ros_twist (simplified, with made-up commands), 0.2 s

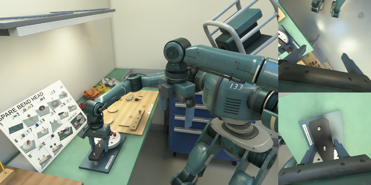R 588 -253 61, 0 0 -100, 69 -72 0, 56. L 414 47 327, 0 0 -100, 0 100 0, 110. Base. Camera 779 442 662, -46 -78 -43, -85 53 -4

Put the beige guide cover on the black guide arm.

right_twist: {linear: {x: 0.000, y: 0.000, z: 0.169}, angular: {x: -0.04, y: 0.02, z: 0.00}}
right_gripper: {position: 0.056}
left_twist: {linear: {x: 0.000, y: 0.000, z: 0.000}, angular: {x: 0.00, y: 0.00, z: 0.00}}
left_gripper: {position: 0.110}
cmd_vel: {linear: {x: 0.000, y: 0.000}, angular: {z: 0.00}}
